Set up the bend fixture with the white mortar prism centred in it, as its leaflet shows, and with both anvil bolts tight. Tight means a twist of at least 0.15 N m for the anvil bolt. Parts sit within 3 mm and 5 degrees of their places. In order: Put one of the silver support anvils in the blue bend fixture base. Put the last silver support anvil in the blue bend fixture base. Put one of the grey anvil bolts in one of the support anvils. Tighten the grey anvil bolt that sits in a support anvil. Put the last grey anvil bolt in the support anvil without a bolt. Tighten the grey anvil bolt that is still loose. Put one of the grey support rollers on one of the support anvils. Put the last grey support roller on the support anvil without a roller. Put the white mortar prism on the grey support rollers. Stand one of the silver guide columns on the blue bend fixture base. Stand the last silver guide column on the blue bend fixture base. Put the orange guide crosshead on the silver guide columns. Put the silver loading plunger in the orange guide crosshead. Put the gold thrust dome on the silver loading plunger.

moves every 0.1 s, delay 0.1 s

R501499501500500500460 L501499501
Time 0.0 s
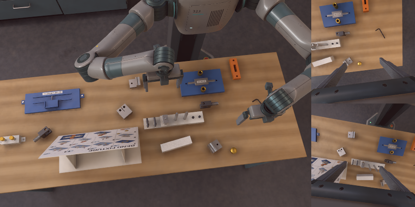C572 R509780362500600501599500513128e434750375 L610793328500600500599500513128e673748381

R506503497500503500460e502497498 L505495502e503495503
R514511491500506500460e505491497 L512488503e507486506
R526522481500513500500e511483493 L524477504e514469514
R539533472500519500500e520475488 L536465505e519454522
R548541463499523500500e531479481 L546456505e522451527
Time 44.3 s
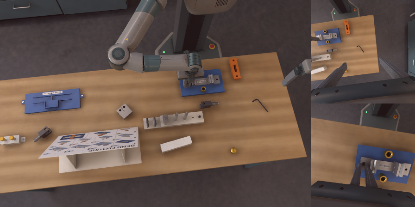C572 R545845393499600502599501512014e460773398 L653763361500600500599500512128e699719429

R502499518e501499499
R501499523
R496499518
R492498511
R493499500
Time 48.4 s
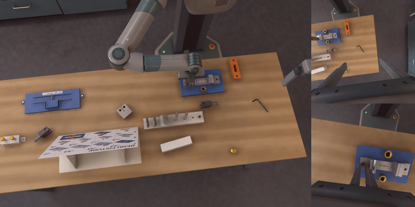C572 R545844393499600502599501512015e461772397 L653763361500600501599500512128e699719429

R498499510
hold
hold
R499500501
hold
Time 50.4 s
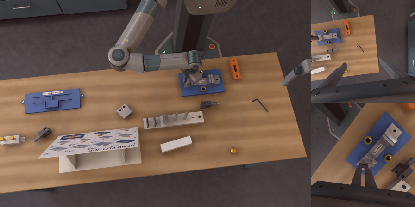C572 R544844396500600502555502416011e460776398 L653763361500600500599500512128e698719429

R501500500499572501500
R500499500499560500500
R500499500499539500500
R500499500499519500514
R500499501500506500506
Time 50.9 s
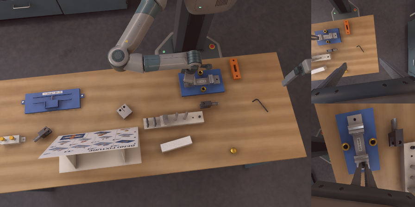C572 R544844396500600501478501402011e460779399 L653763361500600500599500512128e699719429

R500500501
R500500501500500500500
hold
hold
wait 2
R500499501500500500483
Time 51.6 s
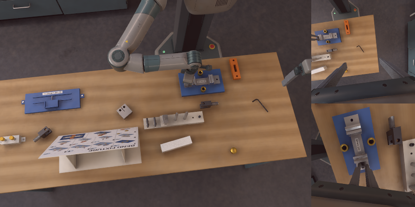C572 R544845395500600501475501403017e460779399 L653763361500600500599500512128e699719429

hold
hold
hold
R499499501500512500500
R499499501500535500500
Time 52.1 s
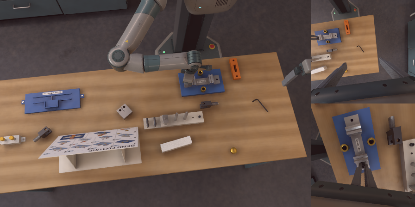C572 R544844396500600501474501403011e460779399 L653763361500600500599500512128e699719429

R499499501500557501500e499506501
R499499501499570501500
R499500501499576501500
R500500501499577501500
R500499501500578501500e501508501
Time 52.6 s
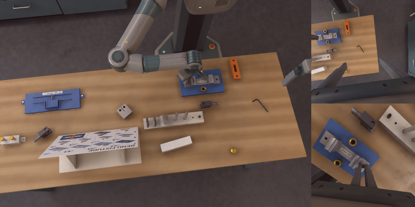C572 R544844396500600500414500450012e460781399 L653763361500600500599500512128e699719429

R500499501500577501500
R500499501500565501500
R500499501500543501500
R500499501500521500514
R500499501499508500505
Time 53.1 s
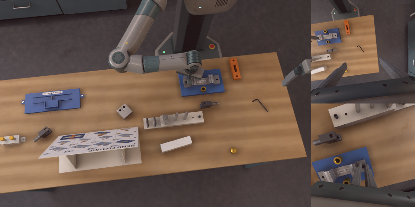C572 R544844396499600501406499533013e460784400 L653763361500600500599500512128e699719429

hold
hold
R500500501500500500500
hold
hold
R500499501
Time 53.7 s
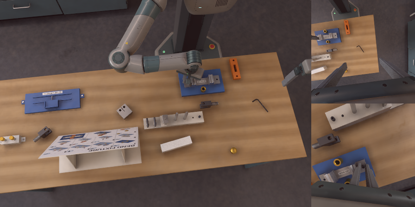C572 R544844396499600500407499537017e460785400 L653763361500600500599500512128e699719429

hold
hold
R500499501500482500500
R500500501500463500500
R500500501500448500500
R500500501500443499500e501491498
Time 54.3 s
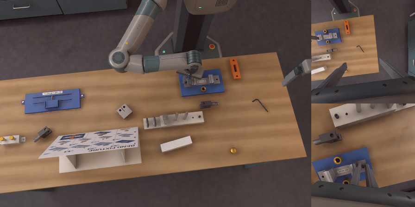C572 R544844396499600500403499523017e460784400 L653763361500600500599500512128e699719429

R500499501500442499500
R499499501501444499500
R499499501500459500500
R499499501500476500500
hold
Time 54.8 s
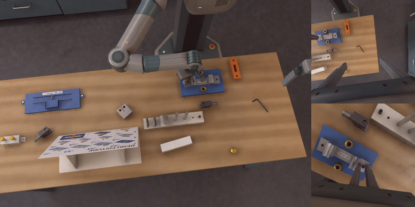C572 R544845396500600501413500450017e460781399 L653763361500600500599500512128e699719429

hold
hold
hold
R500499501500500500483
hold
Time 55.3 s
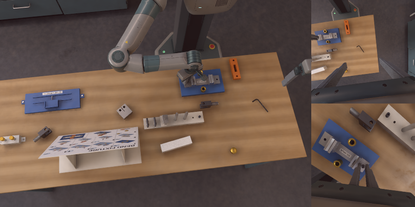C572 R544845396500600500418500443017e460781399 L653763361500600500599500512128e699719429

hold
hold
R500499501500513500500
R500499501500535500500
R500499501500557500500
R500499501500570501500e501507501
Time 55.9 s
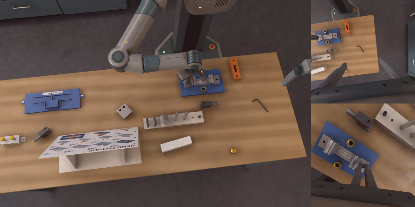C572 R544845396500600501412500453012e460782399 L653763361500600500599500512128e699719429

R500499501500576501500
R500500500499577501500
R500500500499578501500
R500500500499578501500
R500500501500565500500
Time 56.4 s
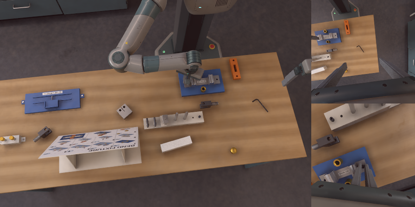C572 R544844396499600500412499548012e460785400 L653763361500600500599500512128e699719429

R500500501500542500500
R500500500500521500514
R500500500500508500506
hold
hold
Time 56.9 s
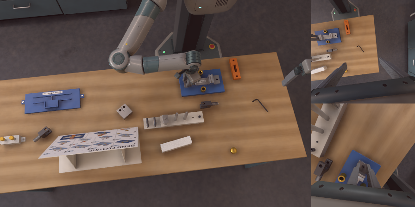C572 R544845396499600501453499588020e460788401 L653763361500600500599500512128e699719429

hold
hold
R500487499500496500500e502489496
R502476496500489500500
R504471488500475500500
R506474482500461500500
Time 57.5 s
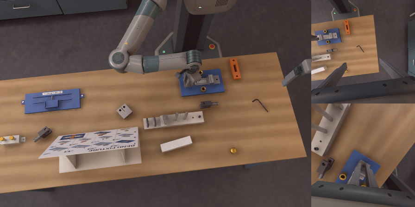C572 R544841395499600501448499585017e460786400 L653763361500600500599500512128e699719429

R508480476500450500500
R508483473500445500500
R509486472500444499500
R509487472500444499511
R508491472499444499500
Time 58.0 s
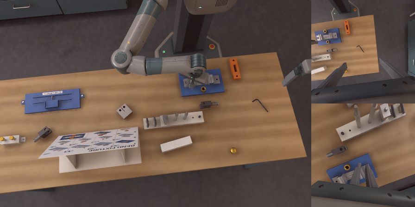C572 R547833385499600501406499534017e465779396 L653763361500600500599500512128e699719429

R508494472499443499500e513490492
R508498472499443499500e511491493
R508500473499443499500
R508500473499444499500
R508500473499444500500
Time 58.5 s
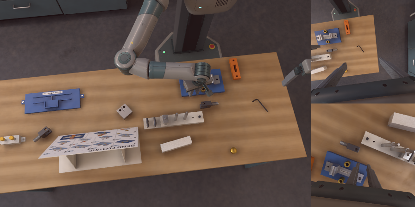C572 R551832373500600500409500458028e469775393 L653763361500600500599500512128e699719429

R508499472499444500500
R508499472500444500500
R509501472500443499500
R509504472500443499500
R509508472499443499500
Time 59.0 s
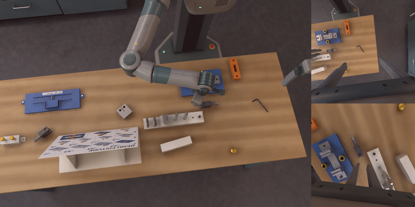C572 R554832362500600501464501407028e475773390 L653763361500600500599500512128e699719429

R509512472499444499500
R509515472499444500500
R509517473499445500500
R507520478499453500500
R505520484499464499500
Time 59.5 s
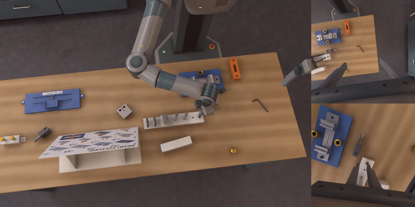C572 R558837352500600501532501405028e481774388 L653763361500600500599500512128e699719429

R502516491499478499500
hold
hold
hold
hold
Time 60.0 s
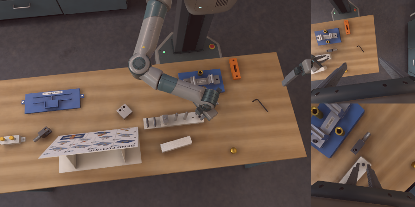C572 R559843347501600500561500421028e484776387 L653763361500600500599500512128e699719429

hold
R501506501
R501513502
R502516502
R501514501
R501509501
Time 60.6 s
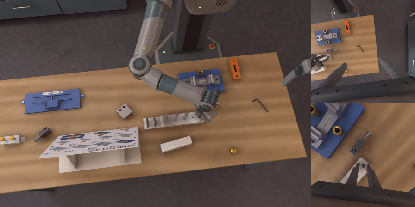C572 R560846347501600501561500421028e484778388 L653763361500600500599500512128e699719429

R500504501
hold
hold
R500500501500500500472
hold
hold
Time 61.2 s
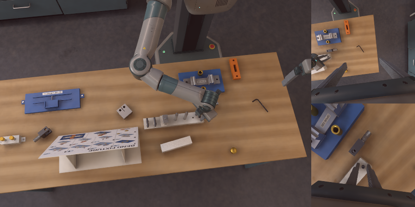C572 R560848347500600501561500421024e485779388 L653763361500600500599500512128e699719429

hold
R500499501
R499497501
R499492501
R499486501
R500480501
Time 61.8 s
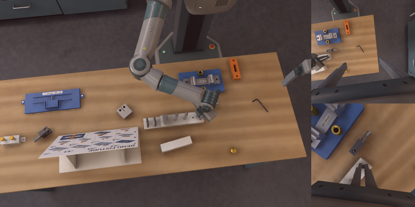C572 R560847347501600500561500421012e484778388 L653763361500600501599500512128e699719429

R499478501
R499481501
hold
hold
hold
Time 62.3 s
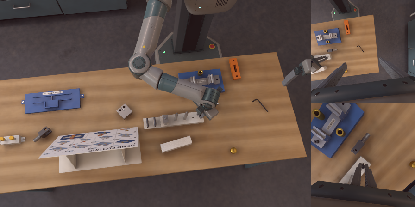C572 R560840347501600500561500421012e484775387 L653763361500600500599500512128e699718429

hold
R504489509500491500500
R509478519500481500500
R516465532500466500500
R520460541500455501500
R524462548500448501500
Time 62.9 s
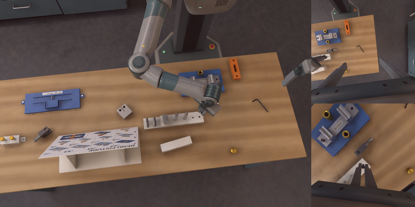C572 R561837350501600500570500428012e484772387 L653763361500600501599500512128e699719429

R525469551501445501500
R525479552501444500500
R524488551501443500500
R523495551501443500500
R524500552501443500500
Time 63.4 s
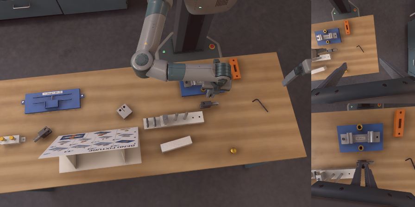C572 R572824371500600500600500499012e488766385 L653763361500600501599500512128e699719429

R525508553501444500500
R525516553501444500500
R524526552501445500500e527514496
R522533548501448500500e528520498
R517535537501460500500e522521499
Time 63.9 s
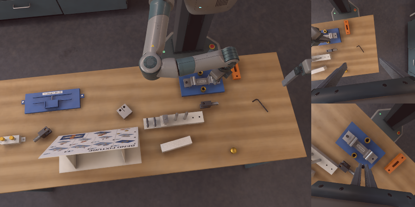C572 R581828391499600500572500570012e497769383 L653763361500600501599500512128e699719429

R511531525500473500500
R506521513500486499500
hold
hold
hold
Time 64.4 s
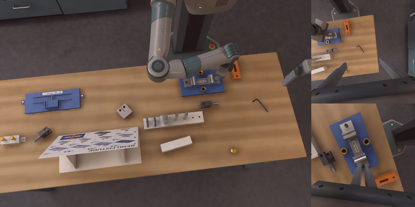C572 R586839401499600500540500591012e504775383 L653763361500600501599500512128e699719429

hold
R499501500
R500504500499500501500
R500506499
R500507500
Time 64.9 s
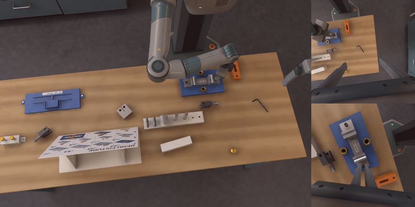C572 R586840401499600500540500592012e503775383 L653763361500600500599500512128e699719429

hold
hold
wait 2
R500502501
R500504500
R500507501
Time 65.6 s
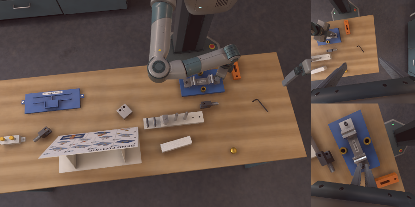C572 R587842401499600500540501592012e504776383 L653763361500600500599500512128e699719429

R500507501500503500500
R500505501500519499500
R500503500499538499500
R500502500499553499500
R500502500499561500500
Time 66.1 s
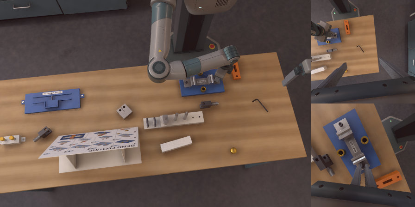C572 R587844401499600500553501585012e504779384 L653763362500600500599500512128e699719429

R500502500499563500500
R500502500499561500514
R500502500499545499500
hold
R498501502500511499488
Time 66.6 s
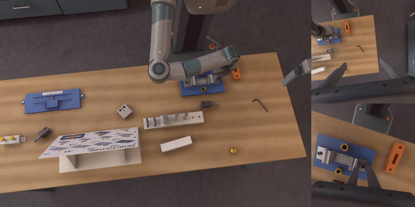C572 R587844401499600500598501521026e505783385 L653763361500600500599500512128e699719429

hold
R499499501500501500500
hold
hold
hold
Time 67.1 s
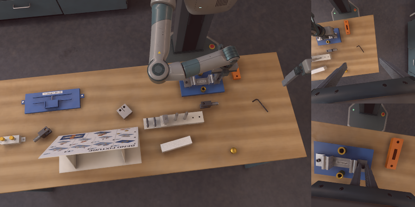C572 R587845401499600500599501511014e504784385 L653763362500600500599500512128e699719429

hold
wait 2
R502499502
R504498503
R504499508
R503499513
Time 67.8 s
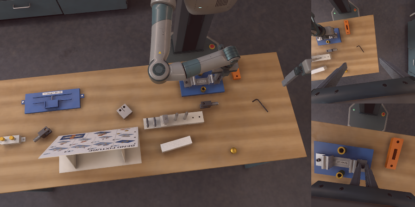C572 R587845401499600500599501511015e505784385 L653763361500600500599500512128e699719429

R498499513
R493499509
R493499499
R494499491
R497499484
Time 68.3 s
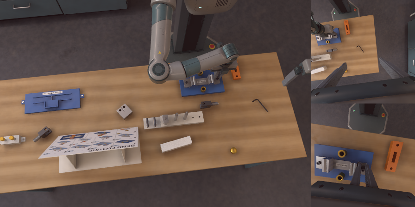C572 R586845403499600500599501512014e505784385 L654763362500600500599500512128e699719429

R498499481
R503499485
R507498493
R506498503
R504499512
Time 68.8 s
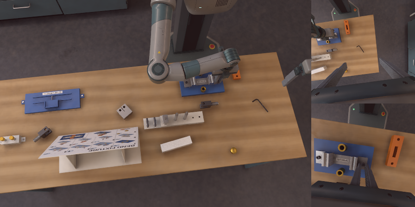C572 R587845398499600501599501512014e504783385 L653763361500600501599500512128e699719429

R502499518
R500499521
R496499517
R492498510
R493498499
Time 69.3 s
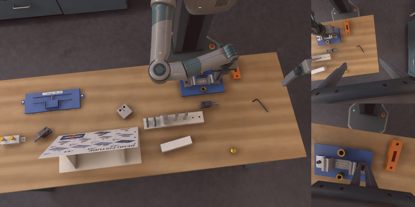C572 R587845403499600500599501511014e506784385 L653763361500600500599500512128e699719429

R495499490
R497499483
R499499480
R503499485
R507499493
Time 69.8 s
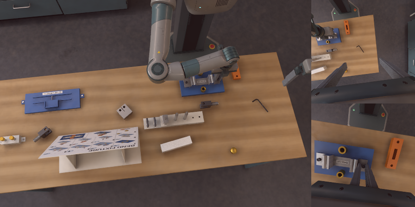C572 R587844399500600501599500512015e503784385 L654763362500600500599500512128e699719429

R507499503
R504499512
R503499518
R501499521
R496499517
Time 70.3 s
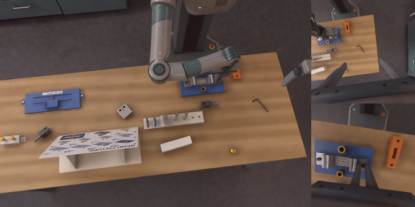C572 R587844400498600500599502511015e506783385 L653763361500600501599500511128e698719429

R492499510
R492499499
R495500490 L499499501
R497499484
R498499481
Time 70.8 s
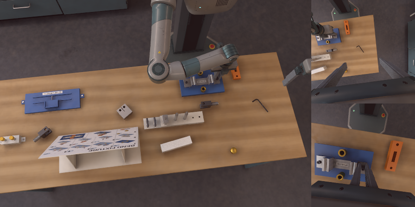C572 R587844402499600500599501512015e504784385 L654763362500600500599500512128e699719429

R502499485
R507499492
R506499503
R504499512
R502499519
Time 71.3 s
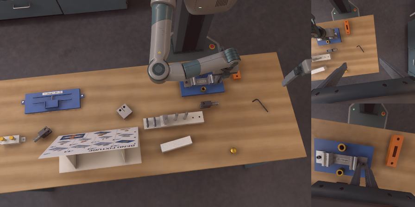C572 R587844398499600500599501511015e505783385 L653763361500600501599500511128e698719429

R500499521
R496499517
R492499509
R493499499
R495500491
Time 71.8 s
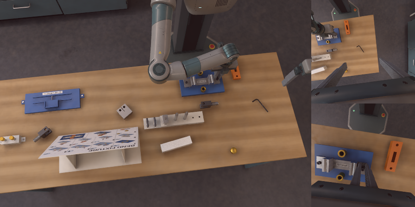C572 R586844404499600500599501512014e505784385 L653763362500600500599500512128e699719429

R499500489
R501500492
R501500496
R501499499
hold
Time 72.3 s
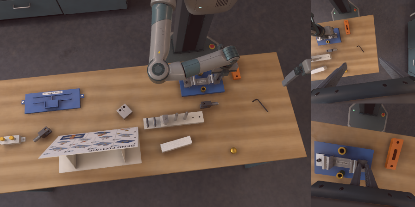C572 R587845401499600500599501512014e504783385 L653763361500600500599500512128e699719429

hold
hold
R502499501
R504499502
R504499507
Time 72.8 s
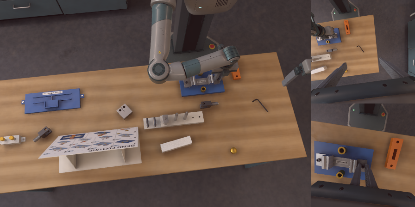C572 R587844401499600500599501512014e505783385 L653763361500600500599500512128e699719429

R503499512
R497499513
R493499509
R493499500
R494499492
